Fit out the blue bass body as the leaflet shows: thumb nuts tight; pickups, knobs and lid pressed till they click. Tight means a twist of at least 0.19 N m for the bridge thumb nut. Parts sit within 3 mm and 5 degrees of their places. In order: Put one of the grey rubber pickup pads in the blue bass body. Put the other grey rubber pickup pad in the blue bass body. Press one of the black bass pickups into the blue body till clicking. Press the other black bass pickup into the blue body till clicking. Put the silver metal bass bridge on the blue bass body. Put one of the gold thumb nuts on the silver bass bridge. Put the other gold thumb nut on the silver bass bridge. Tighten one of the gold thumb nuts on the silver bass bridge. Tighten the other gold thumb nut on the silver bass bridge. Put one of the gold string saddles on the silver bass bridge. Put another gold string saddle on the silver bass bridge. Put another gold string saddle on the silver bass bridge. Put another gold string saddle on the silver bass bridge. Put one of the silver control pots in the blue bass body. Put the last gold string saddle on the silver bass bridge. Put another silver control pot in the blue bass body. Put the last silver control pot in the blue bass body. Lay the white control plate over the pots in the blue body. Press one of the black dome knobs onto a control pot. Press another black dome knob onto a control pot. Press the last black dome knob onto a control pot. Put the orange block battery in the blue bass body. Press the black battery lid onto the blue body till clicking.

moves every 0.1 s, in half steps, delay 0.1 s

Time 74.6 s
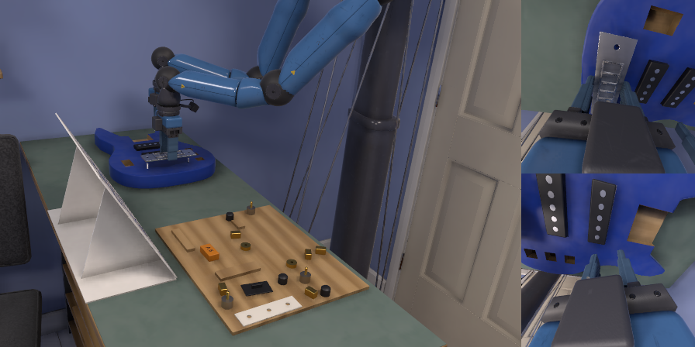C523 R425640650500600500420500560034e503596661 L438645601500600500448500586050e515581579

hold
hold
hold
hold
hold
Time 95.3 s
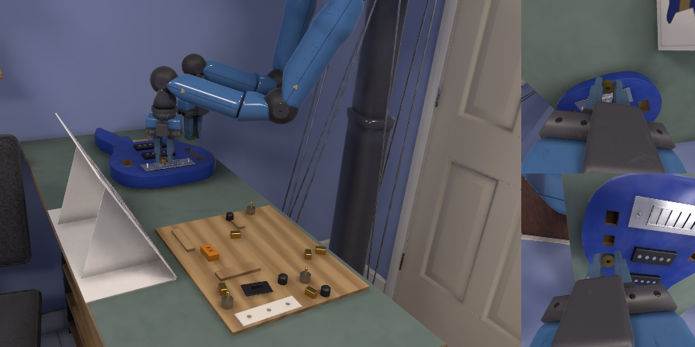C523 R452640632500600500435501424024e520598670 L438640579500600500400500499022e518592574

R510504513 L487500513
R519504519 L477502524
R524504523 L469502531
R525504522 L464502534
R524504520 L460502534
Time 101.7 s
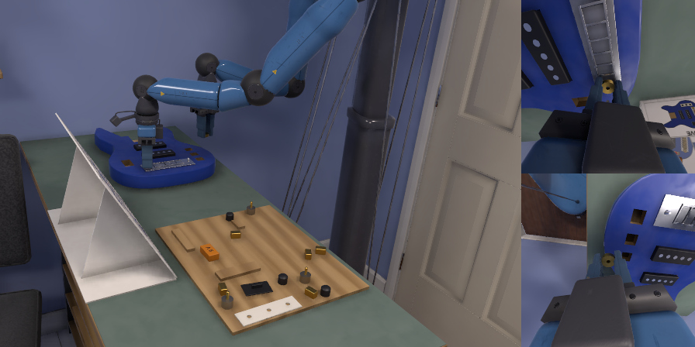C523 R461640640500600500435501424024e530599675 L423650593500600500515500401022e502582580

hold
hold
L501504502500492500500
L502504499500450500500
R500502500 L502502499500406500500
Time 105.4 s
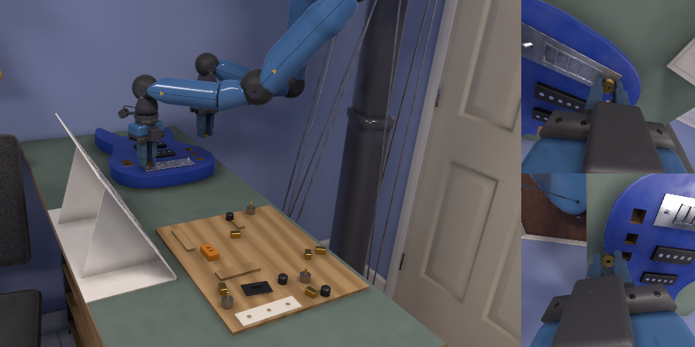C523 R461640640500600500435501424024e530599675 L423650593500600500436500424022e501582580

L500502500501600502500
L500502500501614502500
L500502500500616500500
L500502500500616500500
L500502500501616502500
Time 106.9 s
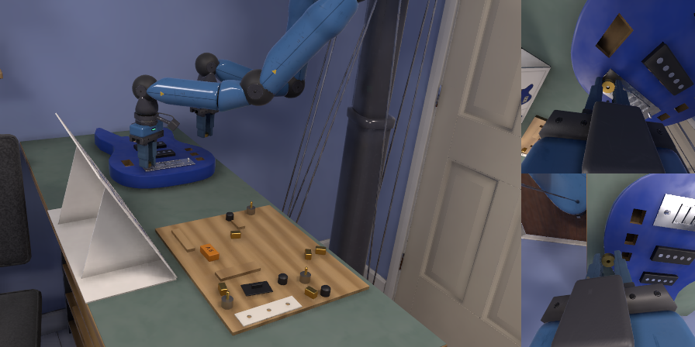C523 R461640640500600500435501424024e530599675 L423650593500600500557500582022e501582580

L498502501501616502500
L499502503500618500500
L499502503500616500500
L499502503502616499500
L499502503502616499500
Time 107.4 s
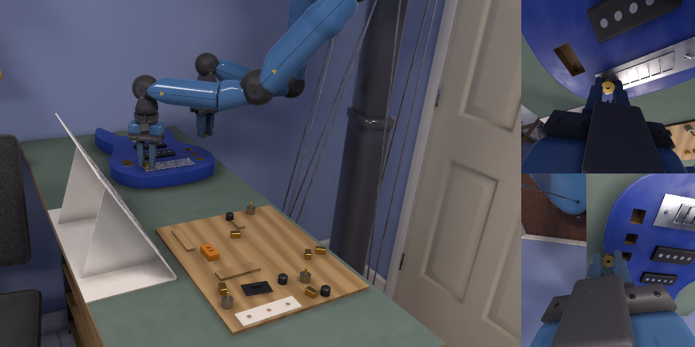C523 R461640640500600501435501424024e530599675 L423650593500600499599500486022e501582580

L499502503500616500500
L501502502500616500500
L501502502500610500500
L501502502500584500500
L501502502502554499514
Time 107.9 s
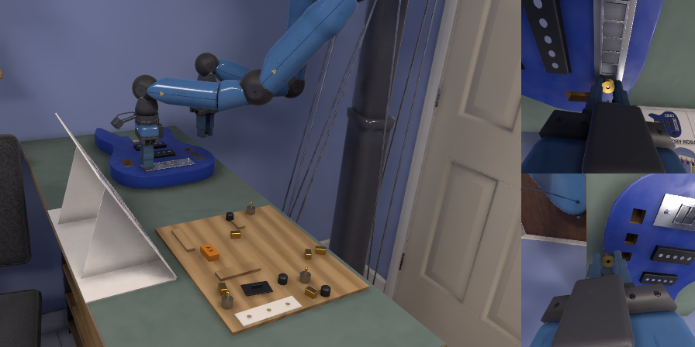C523 R461640640500600500435501424024e530599675 L423650593500600499525499403022e501582580

L501502502500526500511
hold
hold
hold
hold
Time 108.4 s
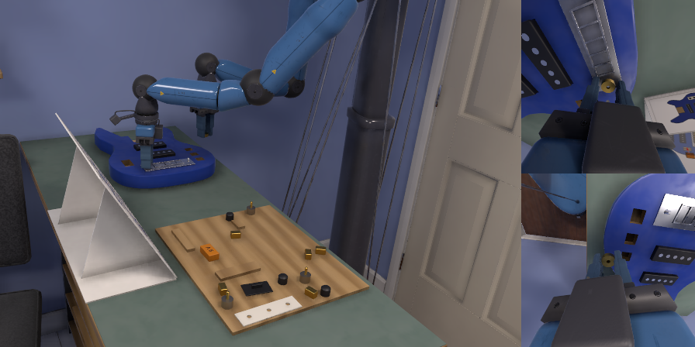C523 R461640640500600500435501424024e530599675 L423650593500600499508499400033e501582580

L502504499500492500500
L502504499500452500500
L500502500500406500500
L500502500500388500500
L500504500500384500500
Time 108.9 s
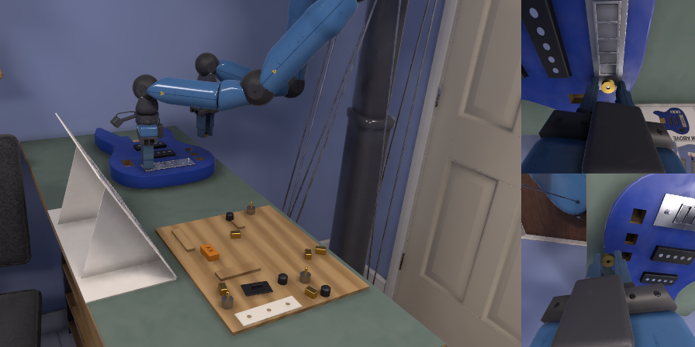C523 R461640640500600500435501424024e530599675 L423650593500600499544499410033e501582580

L500504500500384500500
L500504500500384500500
L502504499500384500500
L500502500500384500500
L500502500500384500500
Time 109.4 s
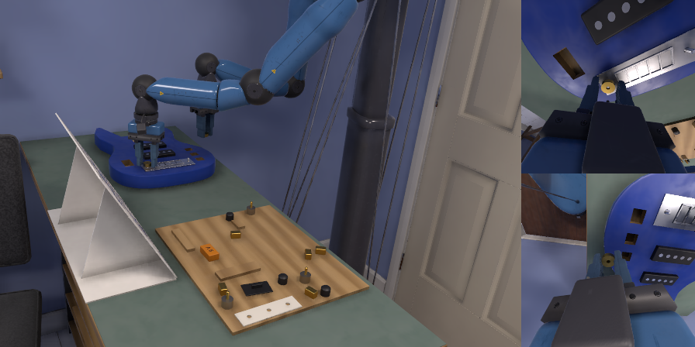C523 R461640640500600500435501424024e530599675 L423650593500600500600500499033e501582580

L500504500500384500500
L500504500500384500500
L500504500500384500500
L500504500500386500500
L503504501500384500500
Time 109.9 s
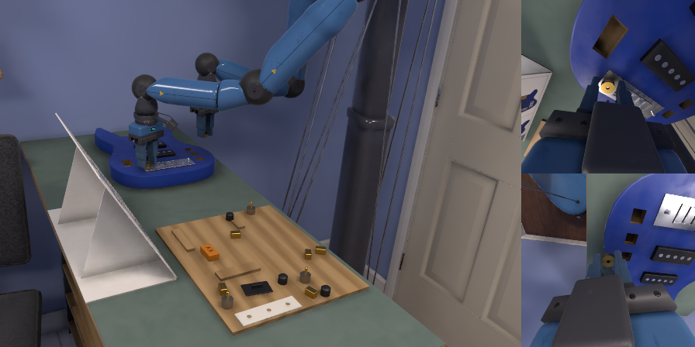C523 R461640640500600500435501424024e530599675 L423650593500600500535500594033e501582580

L503502501500384500500
L500502500500384500500
L500504500500384500500
L500504500500384500500
L500504500500386500500
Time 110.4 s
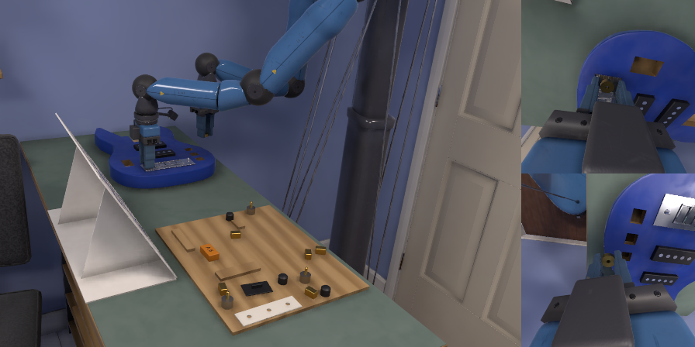C523 R461640640500600500435501424024e530599675 L423650593500600500431500572033e501582580

L500502500500384500500
L500502500500384500500
L500504500500384500500
L500504500500384500500
L500504500500390500500
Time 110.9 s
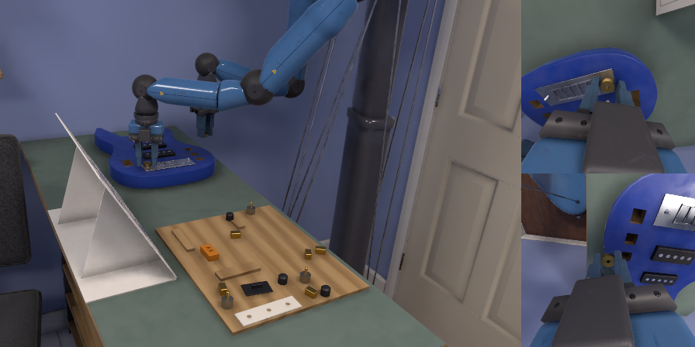C523 R461640640500600500435501424024e530599675 L423650593500600500402500481033e501582580

L500502500498416501500
L500502500498448501476
L503504501500476500500
hold
hold
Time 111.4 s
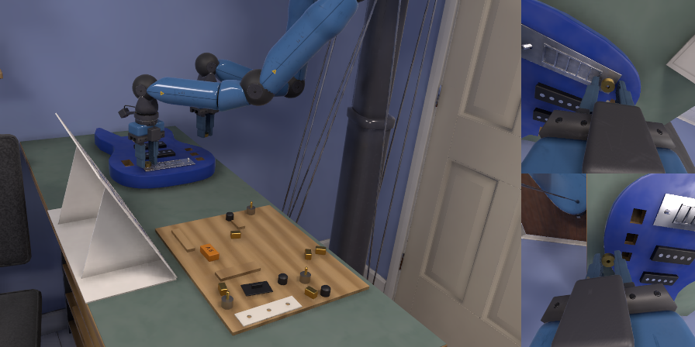C523 R461640640500600500435501424024e530599675 L423650593500600500435500424031e501582580

L500502500500500500500
hold
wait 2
L500502500500550500500
L500502500500598500500
L500502500500614500500
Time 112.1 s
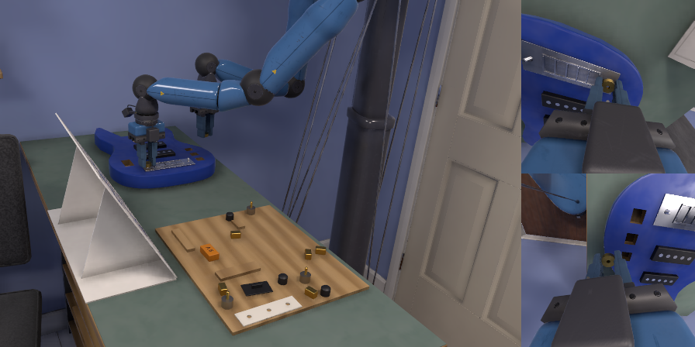C523 R461640640500600500435501424024e530599675 L423650593500600500417500444022e501582580

L500502500500616500500
L500502500500616500500
L500502500500614500500
L500502500500616500500
L498502501500616500500
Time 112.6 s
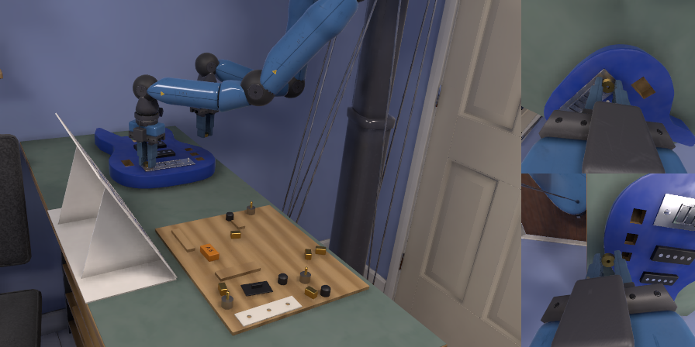C523 R461640640500600500435501424024e530599675 L423650593500600500412500548022e502582580

L498502501500616500500
L498502501500616500500
L498502501500616500500
L498502501500616500500
L498502501500616500500
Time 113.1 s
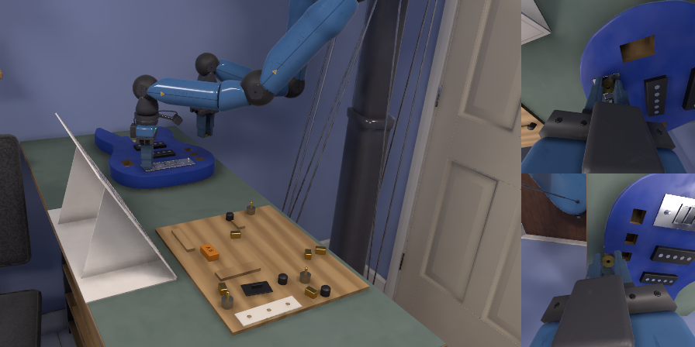C523 R461640640500600500435501424024e530599675 L423650593500600500505500600022e502582580

L498502501500616500500
L498502501500616500500
L498502501500616500500
L498502501500616500500
L498502501500616500500
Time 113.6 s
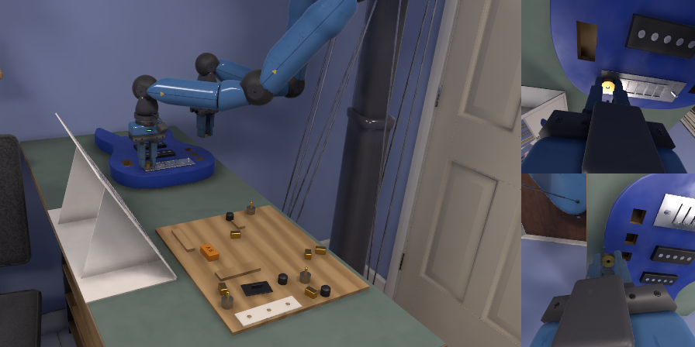C523 R461640640500600500435501424024e530599675 L423650593500600500592500540022e501582580

L499502503500616500500
L499502503500616500500
L499502503500616500500
L499502503500616500500
L501502502500616500500
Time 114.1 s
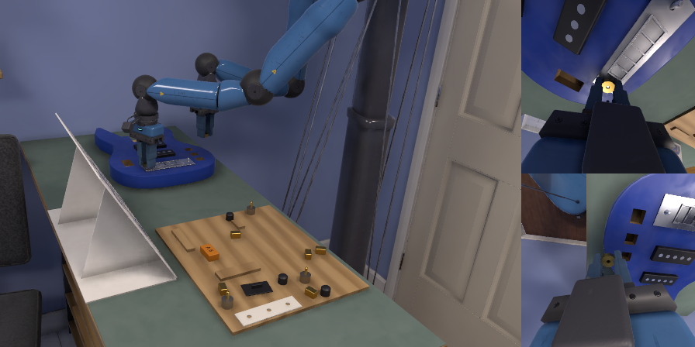C523 R461640640500600501435501424024e530599675 L423650593500600500576500435022e501582580

L501502502500610500500
L501502502500584500500
L501502502500554500514
L501502502500526500511
hold
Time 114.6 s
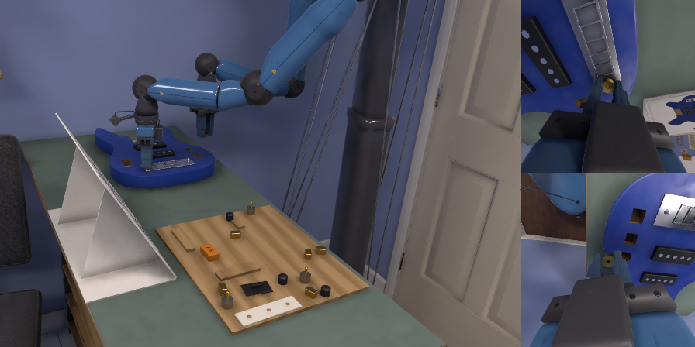C523 R461640640500600500435501424024e530599675 L423650593500600500509500400022e501582580

hold
L500502500
hold
L502504499500492500500
L502504499500450500500
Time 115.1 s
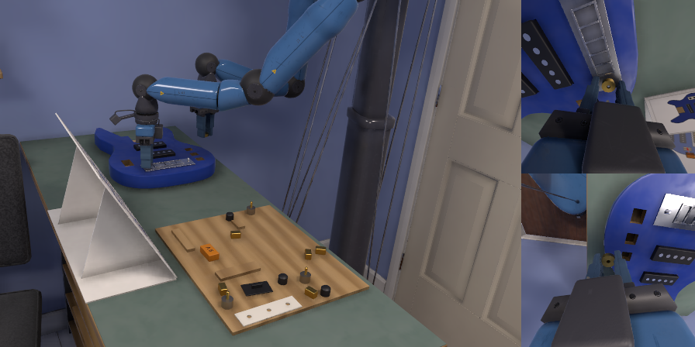C523 R461640640500600500435501424024e530599675 L423650593500600500510500401033e501582580

L500504500500406500500
L500502500500388500500
L500502500500384500500
L500504500500384500500
L500504500500384500500
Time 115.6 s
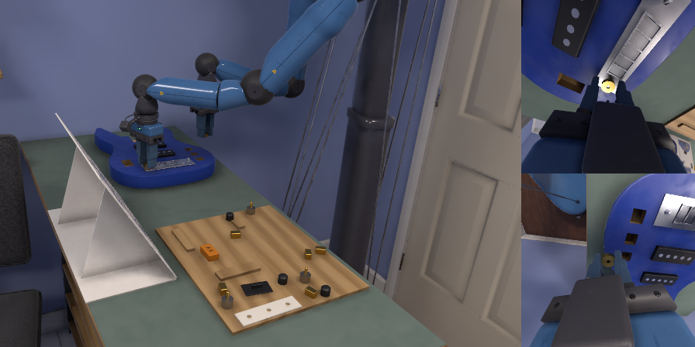C523 R461640640500600500435501424024e530599675 L423650593500600500590500456033e501582580

L500504500500384500500
L502504499500386500500
L502504499500384500500
L501504502500384500500
L501502502500384500500
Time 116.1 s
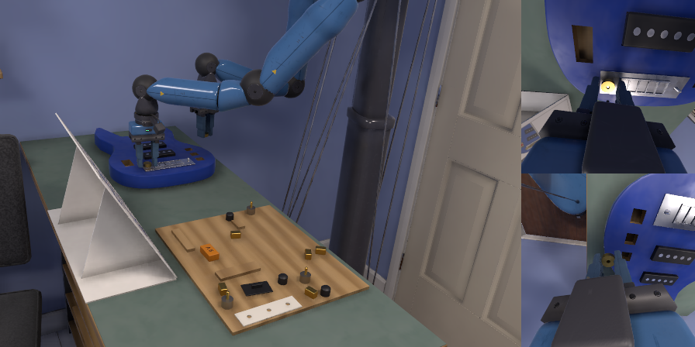C523 R461640640500600500435501424024e530599675 L423650593500600500579500561033e501582580

L500502500500384500500
L500504500500384500500
L500504500500384500500
L500502500500384500500
L500502500500384500500
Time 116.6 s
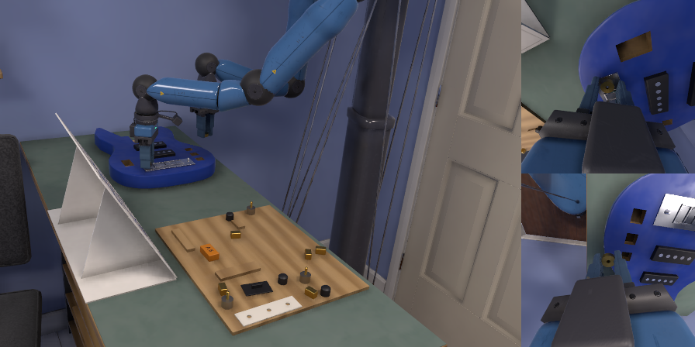C523 R461640640500600500435501424024e530599675 L423650593500600500491500600033e501582580

L500504500501386502500
L500504500501386502500
L500504500502384499500
L500502500502384499500
L502502499500384500500
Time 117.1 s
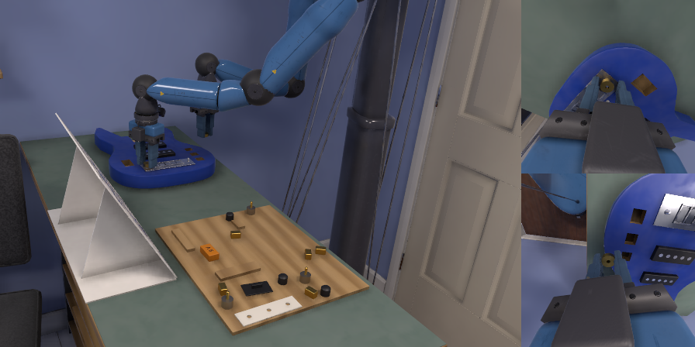C523 R461640640500600500435501424024e530599675 L423649593500600500403500525033e501582580

L502504499500384500500
L500504500500384500500
L500504500500390500500
L500502500500416500500
L500504500500448500476
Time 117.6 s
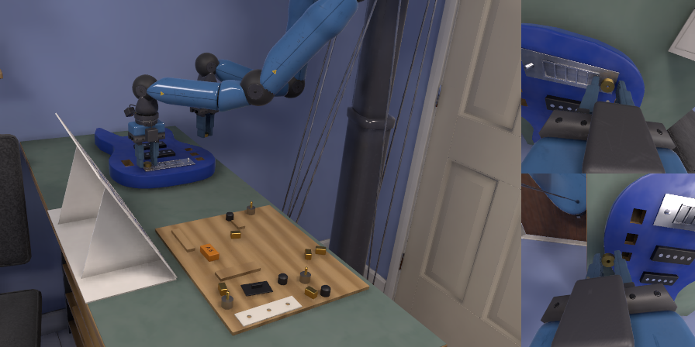C523 R461640640500600500435501424024e530599675 L423650593500600500423500436033e501582580

L500504500500476500500
hold
hold
L501502502500500500500
hold
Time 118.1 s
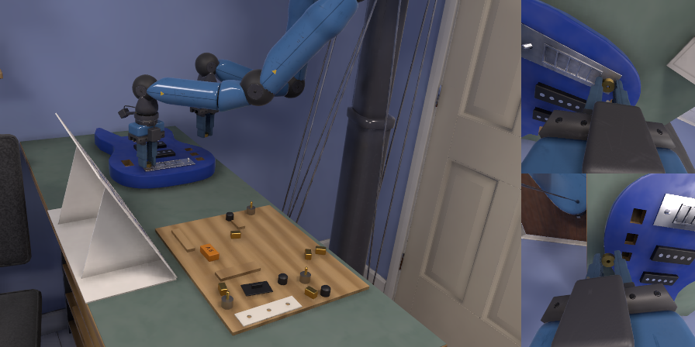C523 R461640640500600500435501424024e530599675 L423650593500600500435500424022e501582580

hold
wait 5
L501502502500548500500
L501502502500598500500
L501502502500614500500
L498502501500616500500
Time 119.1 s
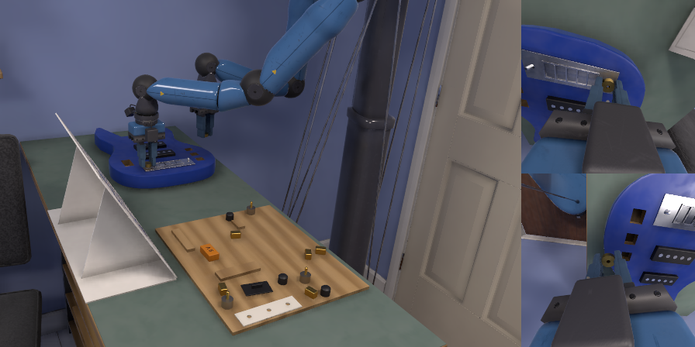C523 R461640640500600500435501424024e530599675 L423650593500600500412500453022e501582580

L498502501500616500500
L498502501501616502500
L498502501501616502500
L498502501500616500500
L498502501500614500500
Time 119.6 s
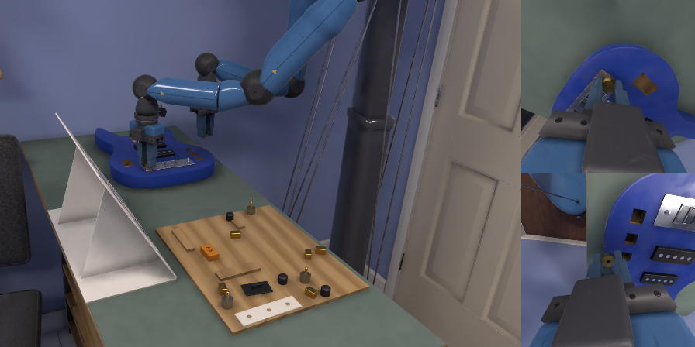C523 R461640640500600500435501424024e530599675 L423650593500600500419500558022e501582580

L498502501501616502500
L498502501501616502500
L498502501500616500500
L498502504500616500500
L498502504500616500500
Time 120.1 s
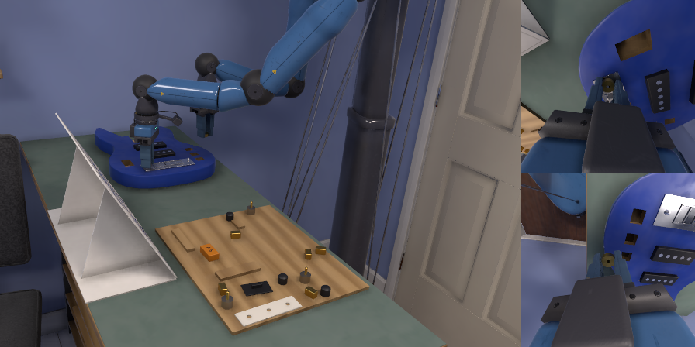C523 R461640640500600500435501424024e530599675 L423650593500600500516500599022e501582580

L498502504501616502500
L498502504501616502500
L499500503500616500500
L499500503500616500500
L499500503500616500500
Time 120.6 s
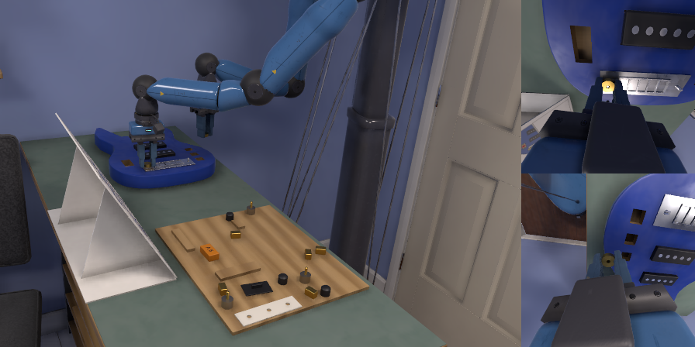C523 R461640640500600501435501424024e530599675 L423650593500600500598500519022e501582580

L499500503502616499500
L499500503502616499500
L499500503500616500500
L499500503500616500500
L499500503500610500500
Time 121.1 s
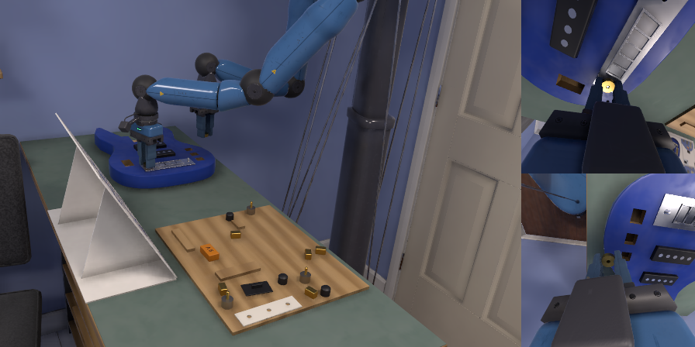C523 R461640640500600501435501424024e530599675 L423650593500600500569499428022e501582580

L499500503500584500500
L499500503500554500514
L499500503500526500511
hold
hold
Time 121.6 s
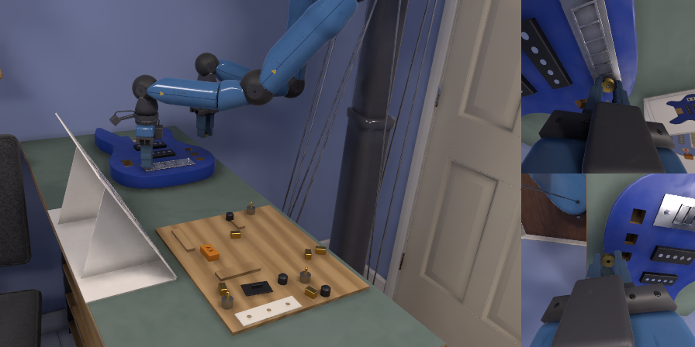C523 R461640640500600501435501424024e530599675 L423650593500600499509499400022e501582580

hold
L503504501500500500500
L502504499500492500500
L502504499500450500500
L500504500500406500500
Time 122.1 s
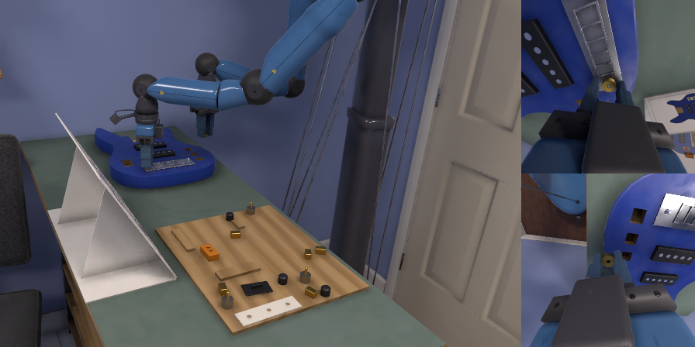C523 R461640640500600500435501424024e530599675 L423649593500600499511499401033e501582580

L500504500500388500500
L500504500500384500500
L502504499500384500500
L502504499500384500500
L500504500500384500500
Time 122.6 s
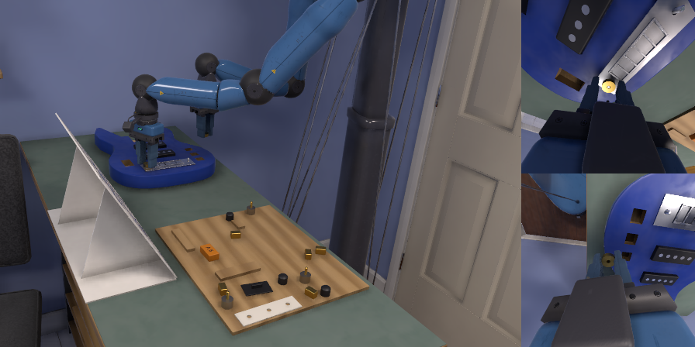C523 R461640640500600500435501424024e530599675 L423649593500600500590500457033e501582580

L500502500500386500500
L500502500500384500500
L501504502500384500500
L501504502500384500500
L500504500500384500500
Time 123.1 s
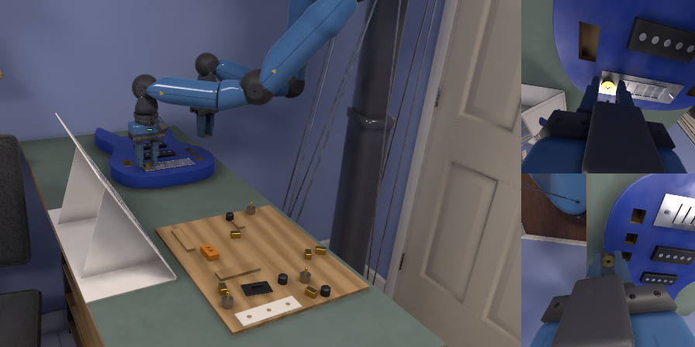C523 R461640640500600500435501424024e530599675 L423649593500600500579500562033e501582580

L500504500500384500500
L500502500500386500500
L502502499500384500500
L502504499500384500500
L500504500500384500500
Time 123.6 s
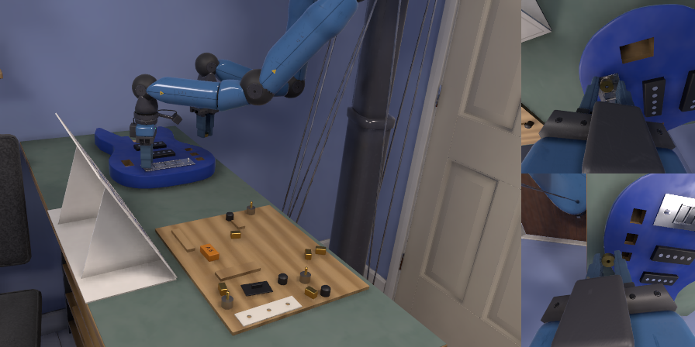C523 R461640640500600500435501424024e530599675 L423649593500600500479500598033e501582580

L500502500500384500500
L500502500501384502500
L500504500501384502500
L500504500500384500500
L500502500500386500500
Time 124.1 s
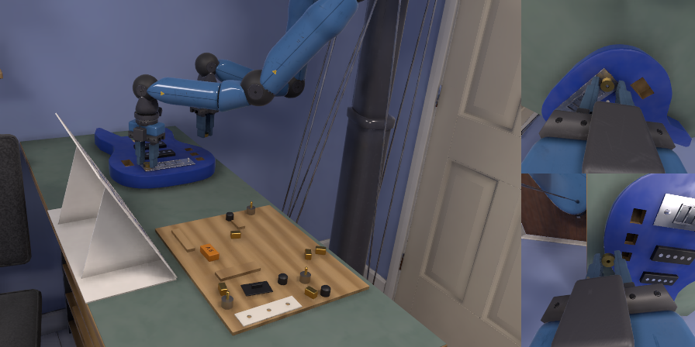C523 R461640640500600500435501424024e530599675 L423650593500600500401500514033e501582580

L500502500500386500500
L500504500500390500500
L500504500500416500500
L501504502500448500476
L501504502500474500500
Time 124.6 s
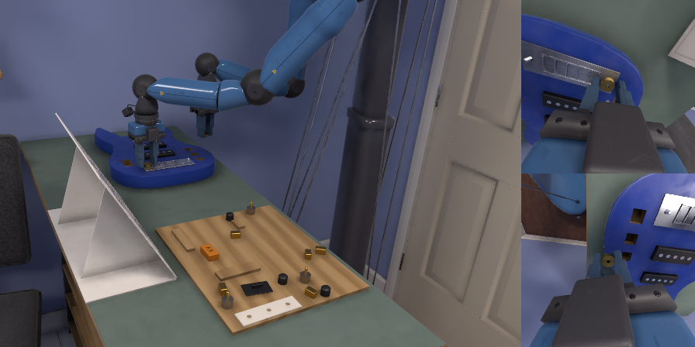C523 R461640640500600500435501424024e530599675 L423649593500600500430500428033e501582580

hold
hold
hold
hold
hold
hold
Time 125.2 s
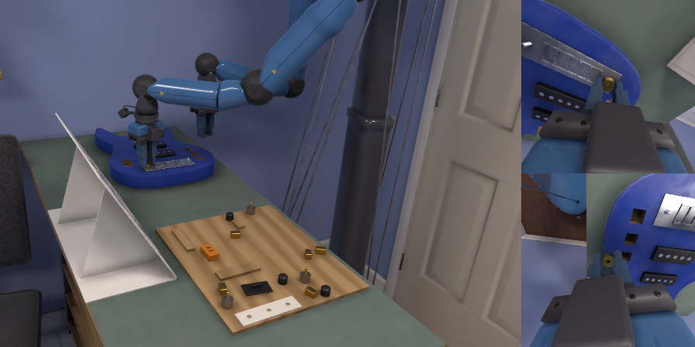C523 R461640640500600500435501424024e530599675 L423650593500600500435500424022e501582580

L502502499500548500500
L502502499500596500500
L502502499500612500500
L500502500500612500500
L500502500500612500500
